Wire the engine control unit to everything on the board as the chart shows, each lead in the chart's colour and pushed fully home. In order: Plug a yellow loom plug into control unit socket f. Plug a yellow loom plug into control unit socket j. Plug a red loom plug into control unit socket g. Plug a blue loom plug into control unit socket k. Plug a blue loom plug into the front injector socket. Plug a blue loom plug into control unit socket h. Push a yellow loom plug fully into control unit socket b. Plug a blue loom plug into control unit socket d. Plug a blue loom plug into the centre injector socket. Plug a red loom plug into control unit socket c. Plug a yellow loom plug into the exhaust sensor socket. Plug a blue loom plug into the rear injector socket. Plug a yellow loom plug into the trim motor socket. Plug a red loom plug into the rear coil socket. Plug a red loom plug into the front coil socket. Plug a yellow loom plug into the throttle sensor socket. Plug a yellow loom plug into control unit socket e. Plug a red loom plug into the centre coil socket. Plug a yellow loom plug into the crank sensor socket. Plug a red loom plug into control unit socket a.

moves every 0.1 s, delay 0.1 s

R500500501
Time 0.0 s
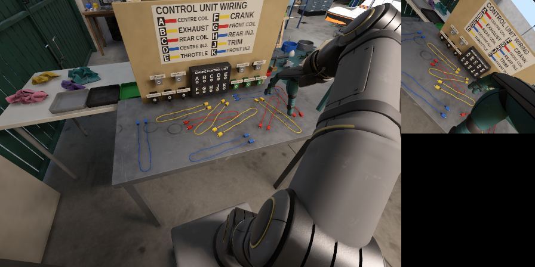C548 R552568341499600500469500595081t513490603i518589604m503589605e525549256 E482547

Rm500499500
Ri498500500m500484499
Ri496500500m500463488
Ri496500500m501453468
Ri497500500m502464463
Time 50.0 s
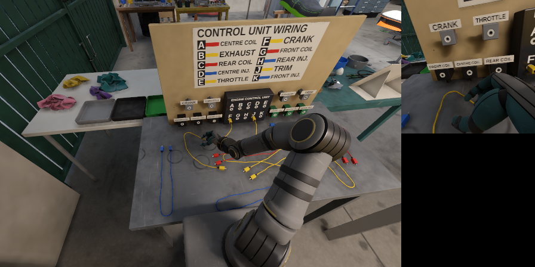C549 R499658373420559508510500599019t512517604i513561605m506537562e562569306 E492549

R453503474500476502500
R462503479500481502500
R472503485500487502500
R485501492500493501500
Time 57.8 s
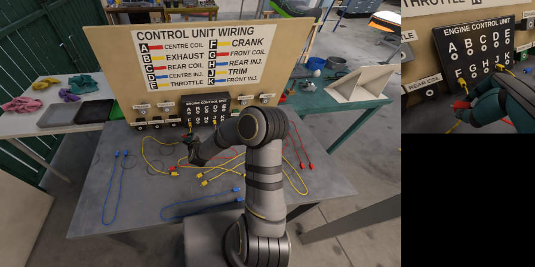C549 R482656379436557552564501577003t513529604i513550606m506538553e532566311 E492549

R523500511500530500500
R522500512500530499500
R520500515500529499500
R518501520500528499500
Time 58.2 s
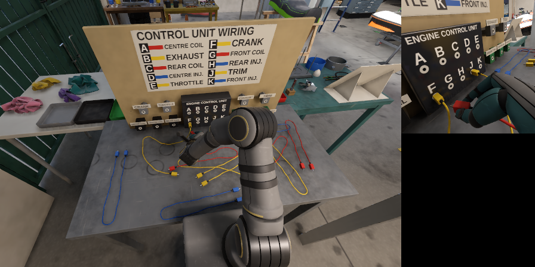C549 R491656384460556572588501548003t513529604i513550606m506538553e527568313 E492549

R514507528500524500500t503522491i504477489
R509513534500519500500t502515495i503484494
R504514532500512500500t502513496i502486495
R501512525t502516494i502483493
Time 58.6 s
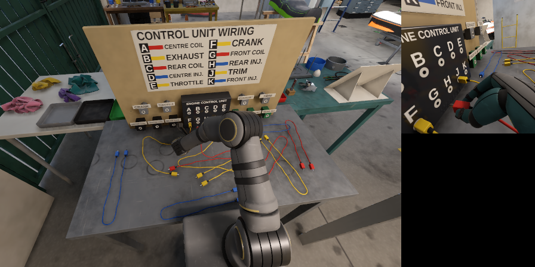C549 R497658394484557581598501519003t513529604i514550606m506538553e523577319 E492549

R500506514t503519493i503481492
R500503506t503517494i503483493
Rt502512496i502488495
hold
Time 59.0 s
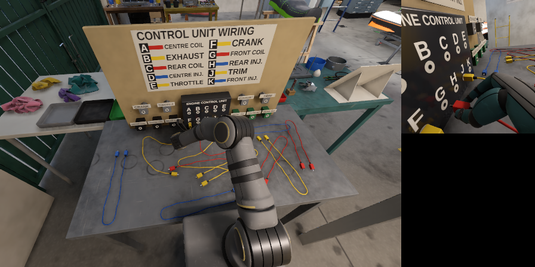C549 R497661400488557581599500514003t514528604i513550606m506538553e521583322 E492549

Ri501487495
hold
hold
R501499500
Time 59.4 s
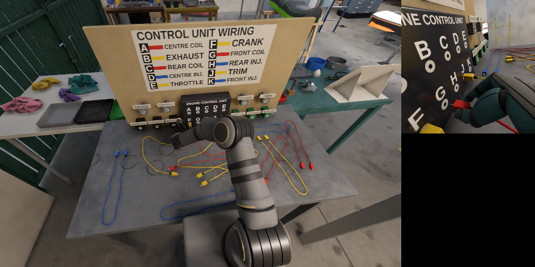C549 R497661400488557581599500514004t514528604i514550605m506538553e521583322 E492549

hold
hold
R501499500
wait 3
R500500504495500499500t501511497i501488496
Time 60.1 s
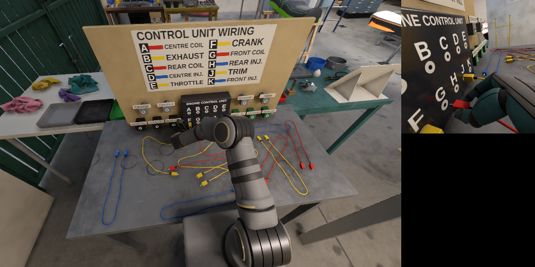C549 R497661400488557582599500514004t514528604i514550605m506538553e521583322 E492549

R500500508492500499500t501510497i501489497
R500500510492500499500t501509497i501490497
R499499509
R499499507i501491497
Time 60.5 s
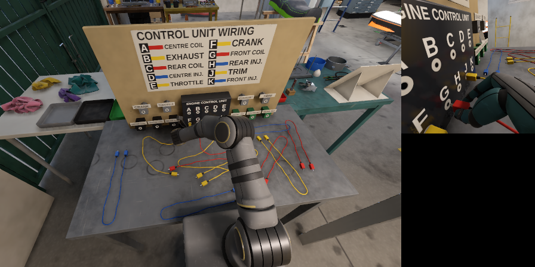C549 R497662403489563577599500514004t514528605i513550606m506538553e522583322 E492549

R499499505t501509498
Rt501508498
Rt501510497i501490496
R501500502t502512496i502488496
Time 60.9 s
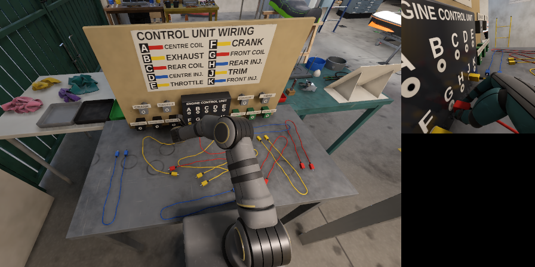C549 R496661404489564576599500514004t513527605i513550606m506538552e521584323 E492549

Rt502513496i502487496
Rt502515495i502485495
Rt503516495i503484494
R500500502t503522491i504478490
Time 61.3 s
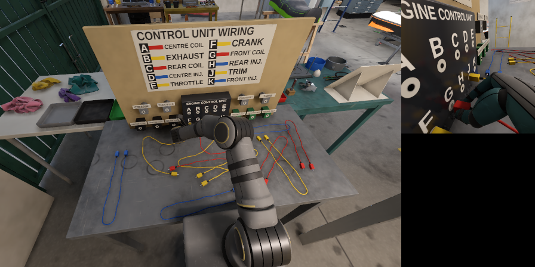C549 R496661404489564576599500514004t513528604i513550606m506538552e521584323 E492549

R499501504t504523490i505476489
R498501506t504523490
R498501508t504523490
R498500509
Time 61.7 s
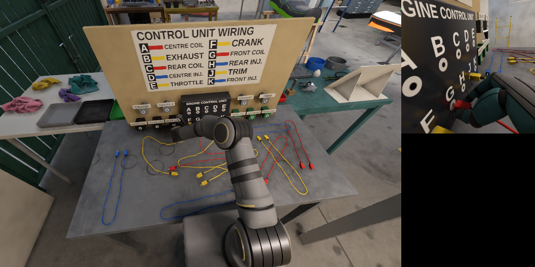C549 R496662405489564576599500514003t513529604i513550606m506538552e521585323 E492549

R498500509
R498500510
R499500509
hold
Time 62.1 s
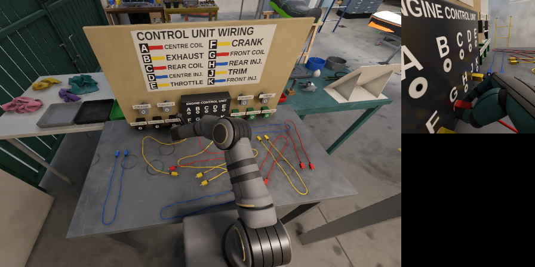C549 R495661407489564576599500514002t512529604i513551606m506538552e520586324 E492549

hold
R500501503
R501501499t504517494i504481492
R501501498t501506498i501493498
Rt499500500i499501500
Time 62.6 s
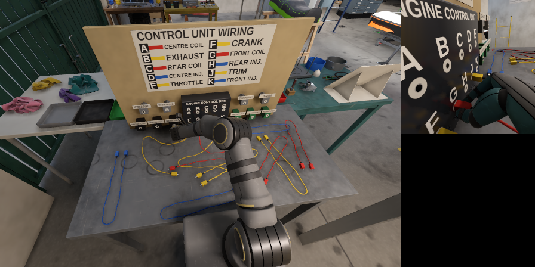C549 R496662406489564576599500514003t513529604i514551606m506538552e521586324 E492549

Rt497499500
Rt498499500i498502500
Rt499498499i499502499
Rt500494499i499505499m500500501
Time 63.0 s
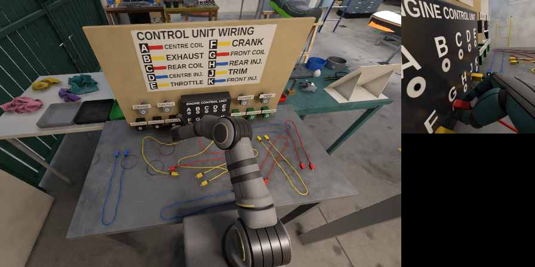C549 R496662405489563576599500514006t512527604i513553606m506538552e521585323 E492549

Rt500490500i499509499m500500502
Rt500492501i500507500m500499506
Rm500500505
Rm500500505
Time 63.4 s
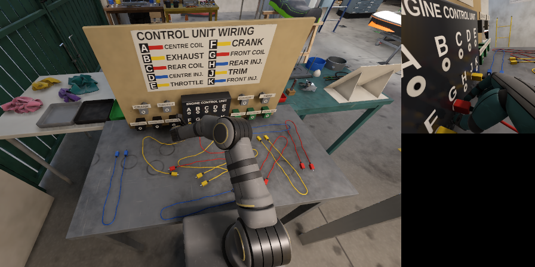C549 R496662405489563576599500514017t512519604i512560605m506538555e521585323 E492549

Rm499500504
Rm499499504
Rm500499503
hold
hold
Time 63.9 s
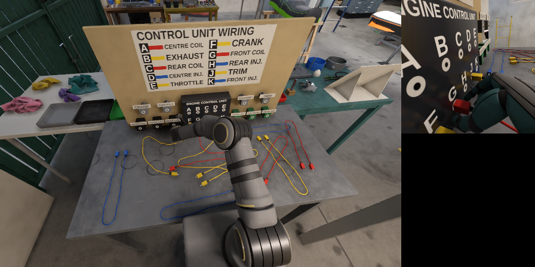C549 R496662405489563576599500514019t512517605i513561605m505536562e521585323 E492549

R502492492
R505483484501499500500
R515477477501494500500e520466484
R525477475501488500500e529459478
R535485480501483501500
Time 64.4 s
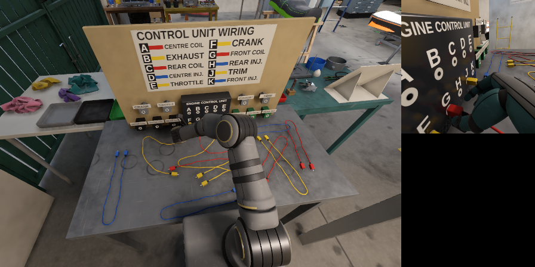C549 R498657401487563577599500517019t512517605i513561605m506536562e524579320 E492549

R538493487501480501500
R538500494500478500500
R537502498500478500500
R537503500500478500500
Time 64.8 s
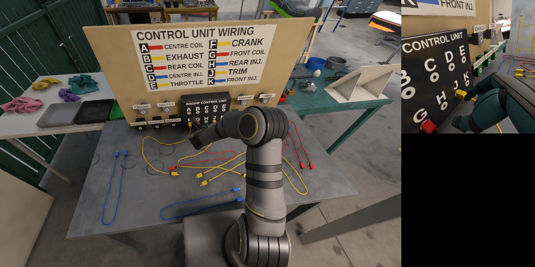C549 R510653395469561572592500540019t512517605i513561605m506536562e535567312 E492549

R537503500501478501500
R536503501501478501500
R536502502500478501500
R536502502500478501500
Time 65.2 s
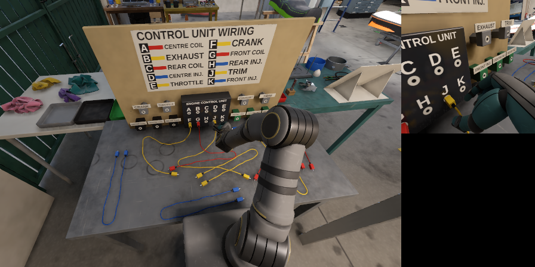C549 R522654395449561561577500563019t512517605i513562605m506536562e547564307 E492549

R536501502501478501500
R536501501501478501500e565526481
R534502502501478501500e572538474
R530501502501481501500e571549470
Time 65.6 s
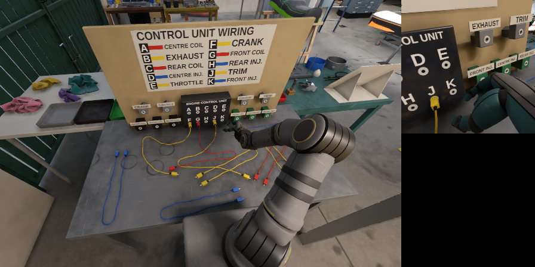C549 R534655394434560545557501582019t512517605i513562605m506536562e565569303 E492549

R523501502501485502500e567564467
R519500503501488501500e561583462
R522498505502490501500e549606462
R529498507502488500500e528614469
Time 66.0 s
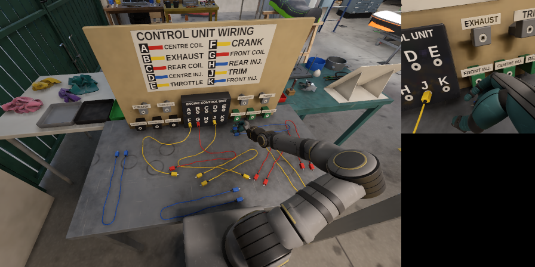C549 R542657394425560530538502592019t512517605i513561605m506536562e590590292 E492549

R535501508501484501500
R535507509500479501500
R532511511500477502500e482538528
R527517512500478502500e480513539
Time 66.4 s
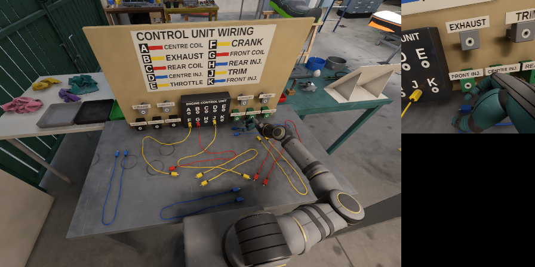C549 R554657397421559516521501598019t512517605i513562605m506536562e595625285 E492549

R522522512501481502500e477504544
R513524509501487501500
R504523505
R499517501500498500500
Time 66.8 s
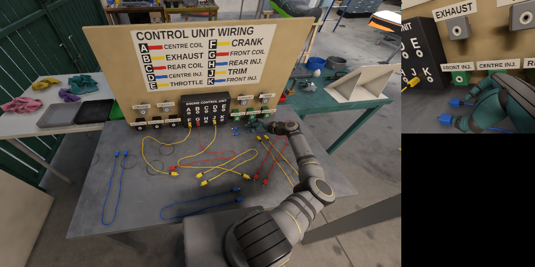C549 R563665400418557496495500600019t512517605i513562605m506536562e586630301 E492549

hold
hold
hold
R491502501500498500500
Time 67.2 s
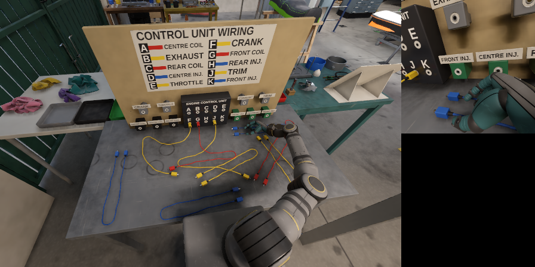C549 R562668400418557495494500600019t512517605i513561605m506536562e585631301 E492549

R481506501500495500500e496497507
R473510501500493500500e494496510
R472513500500493499500t501504500i500497500e493501510
R477513499500494499500t501504499e493504507
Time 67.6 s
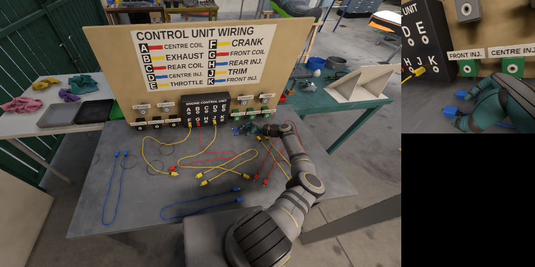C549 R556671400418557490488500599019t512518605i513561605m506536562e584630303 E492549

R484513499t501509498i501492498m500500498e495504504
R492508499t500501500i500499500m499500500
Rt500505499i500495499m500500499
Rt499497501i499502501m500500501
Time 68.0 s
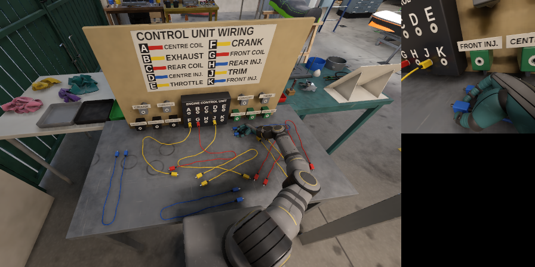C549 R550675400419557487484500599010t513524604i513557605m505536562e582632305 E492549

Rt499502500i500498500
Rt500507499i501493499m500500498
Rt500512497i501488497
Rt500512496i501488496m500500497
Rt500508498i501492498m500500497
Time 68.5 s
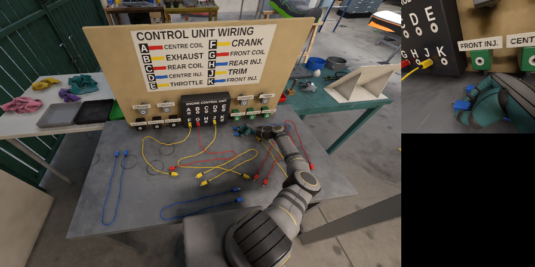C549 R550675400419557487484500599004t514528603i514552604m505536560e582632305 E492549

Rt500503499i501497499
Rm500500497
hold
Rt499504499i500495499m500500497
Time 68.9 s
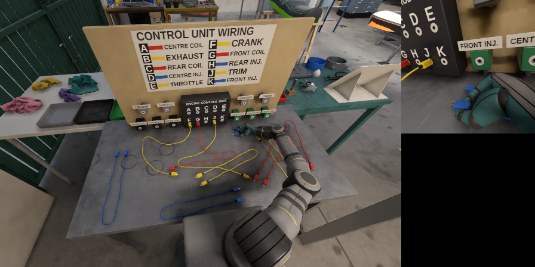C549 R550675400419557487484500599004t514528603i514552604m505537557e582632305 E492549

hold
hold
hold
Rt500505499m500501499
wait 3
R500489500t500508498i501491498
R500477500500501500500t501512496i502488496
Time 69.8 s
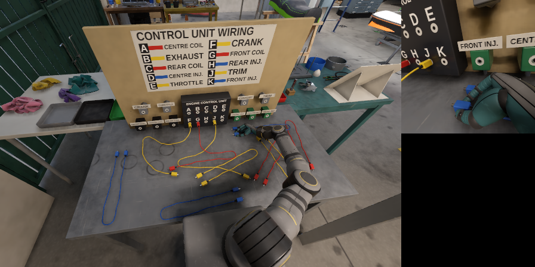C549 R550674399419557487484500599004t513528604i513552605m506537554e582631305 E492549

R499463496500506500500t501510497i502490497m500500499
R496459491500512500500t501510497i502489496
R494465487500517500500
R493476485500520501500
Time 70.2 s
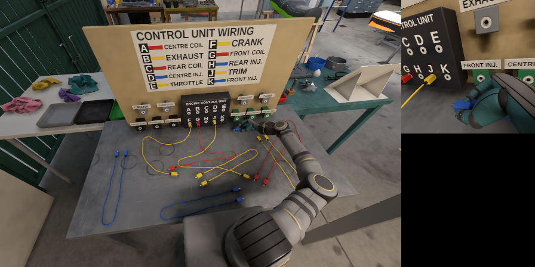C549 R550662398419558494493500600003t513528604i513551605m506537553e588626299 E492549

R492486487500521501500t501513496i502487496
R491491490500522501500t501512496i501489496
R490494494500521501500t501511497i501490497
R490496497500521500500
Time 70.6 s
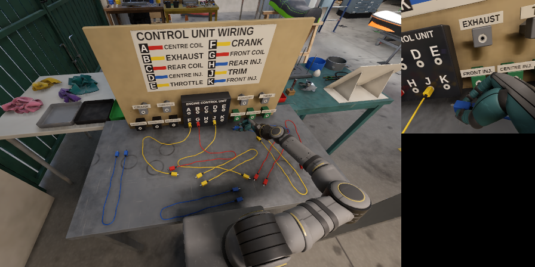C549 R547657394420557517521501598003t513529604i513551605m506537553e596614287 E492549

R489498500500521500500
R488499502500521500500
R489499502500522500500
R490499503500522500500t501513496i502487495
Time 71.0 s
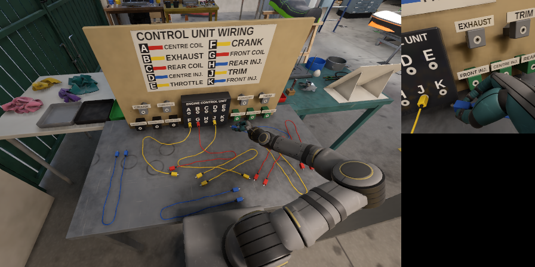C549 R543656395426557537546501589003t513529604i513551605m506537553e591592290 E492549

R491498502500522500500t502515494i503484493e452455527
R490499502500522499500t502518493i503482492e454467525
R489498501500522499500t503520491i504480491e457475522
R489499500500522499500t503523490i504478490
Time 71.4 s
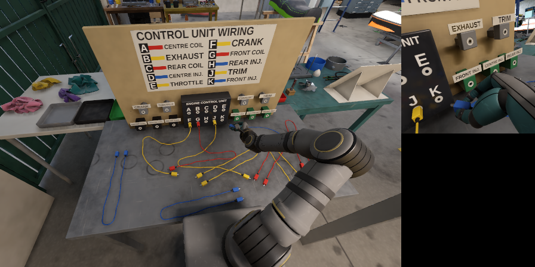C549 R540656396439556556568501573003t513529604i513551605m506537553e575575300 E492549

R488500500500522499500t503524489i505477489
R488500499499522499500
R488501499499522500500
R488501499499522500500
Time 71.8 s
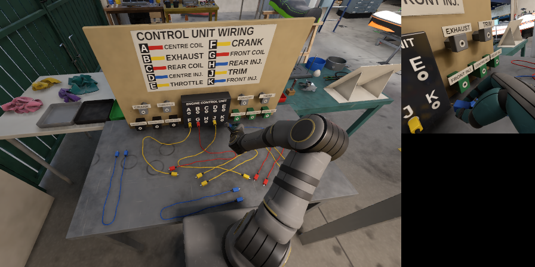C549 R537655396458556571586500551002t513530604i513551605m506537553e563570306 E492549

R488502499500522500500
R487503502499521500500
R487508510499519500500
R487513520499516500500
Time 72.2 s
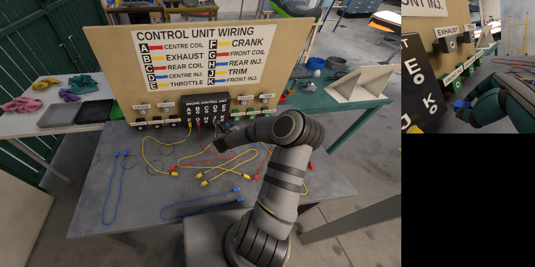C549 R534656396478556580597501526002t513530604i513551605m506537553e555572312 E492549

R490515524500510500500t502520491i504479491
R494514521t501513495i502487495
R498508513500501500500t502515494i503485494
Rt501513496i502486495
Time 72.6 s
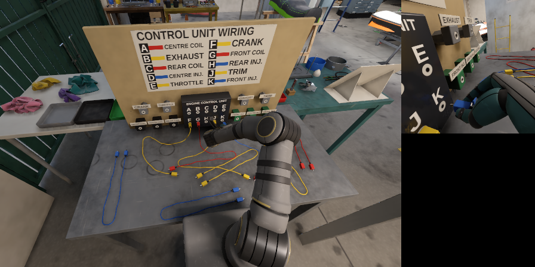C549 R531661404488557582599501514003t513529604i513551605m506537553e549580320 E492549

Rt501510497i502490497
hold
hold
R499499505493501499500t501509497i501491497
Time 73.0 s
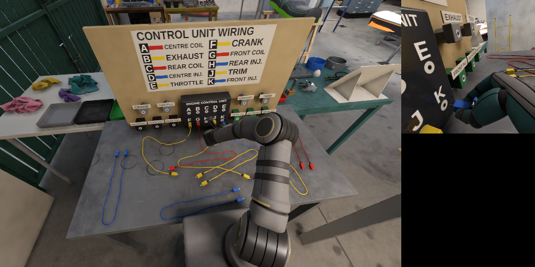C549 R531661405488557581599500514003t513529604i514551605m506537553e549582321 E492549

R497499510487502498500t501508498i501492497e498503502
R497498511488502498500t501507498
R497499509i501493498
R499499507498500500500t501507498
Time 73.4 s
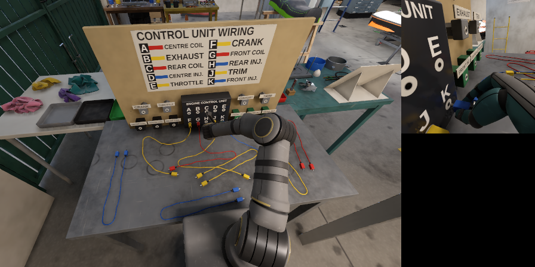C549 R530661408491567574599500512004t513528604i514551605m506537553e548583322 E492549

R499499506i500494498
Rt501506498
R500500503t502508498i501492498
Rt503509497i502490497
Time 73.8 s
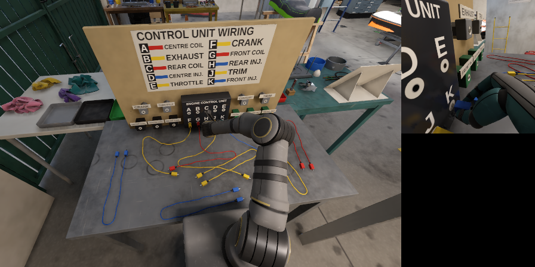C549 R530661409491567573599500512004t512529604i513552605m506537553e547583322 E492549

Rt503511497i502489497
Rt503512496i502487495
Rt504516494i503483493
R498500504t504520492i504479491
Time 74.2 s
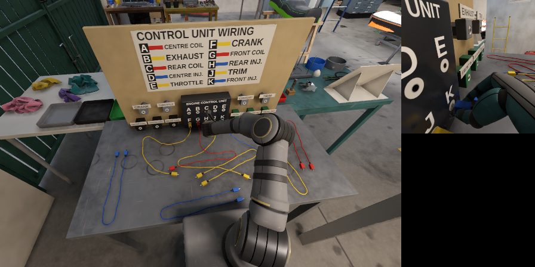C549 R530661409491567573599500512003t512529604i513551605m506537553e548583322 E492549

R497500506t504521491i504479491
R496500508
R496500508t505521491i504478490
R496500509
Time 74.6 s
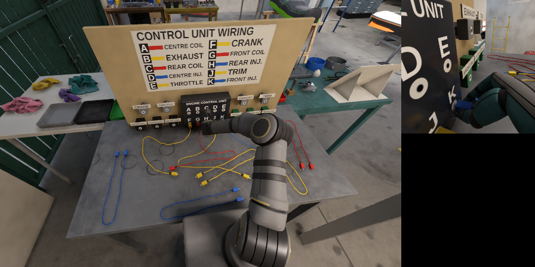C549 R530661410491567573599500512002t512530603i513552605m506537553e547584323 E492549

R497500509
R497500508
R498500508
hold
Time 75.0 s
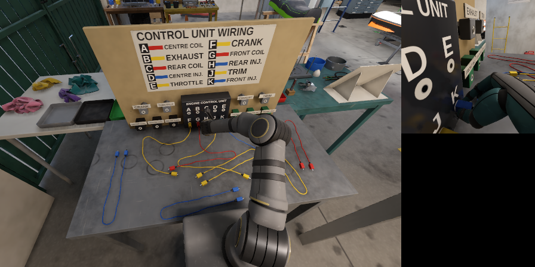C549 R529661412491568573599500511002t511530603i514552605m506537553e546585324 E492549

hold
R498500507
hold
Rt507520492i503478490
R498500506
R499500502
R499500499t506515494i503483493
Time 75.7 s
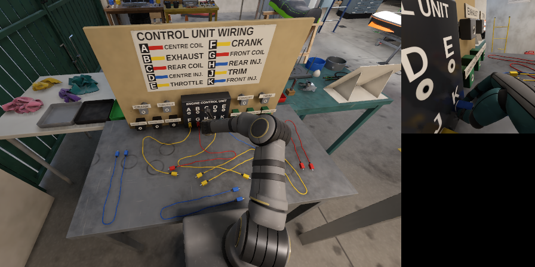C549 R529661412491568573599500512002t511530603i513552605m506537553e546585324 E492549

R499500498t502505498i501494498
Rt499500500i500501500
Rt498499500i500501500
Rt499498500i500501500
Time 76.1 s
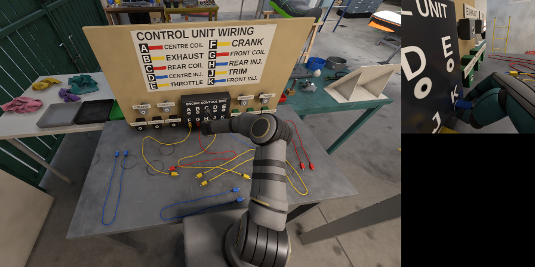C549 R529661411491567573599500512003t512529603i513553605m506537553e547584323 E492549

Rt499498500i500501500
Rt500493500i500505500m500500502
Rt501491501i500508500m500499505
Rt502492501m500500505
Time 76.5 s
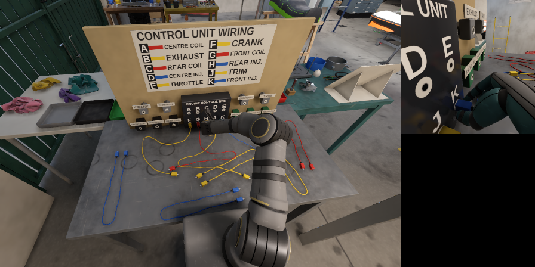C549 R529661411491567573599500512008t511527604i513556605m506537553e547584323 E492549

Ri500502500m500500505
Rt501497500m500500505
hold
Rm500500503
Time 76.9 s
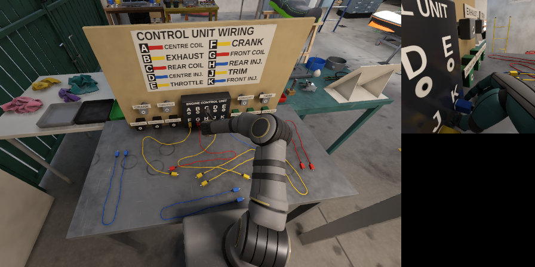C549 R529661411491567573599500512018t512519604i513562605m506537559e547584323 E492549

hold
hold
R502493493503500500500
R503486485505500501500
R504479475506500501500
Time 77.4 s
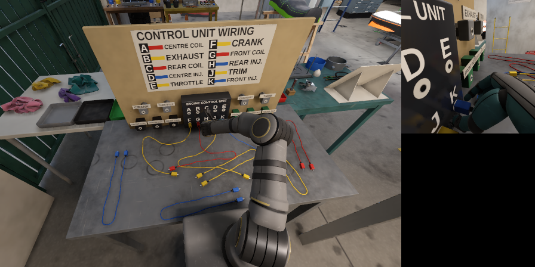C549 R529660409491566575599500512018t513518604i513561605m506537562e547584322 E492549

R504478470506500501500
R504483471507500501500
R504490477507500501500
R503497486
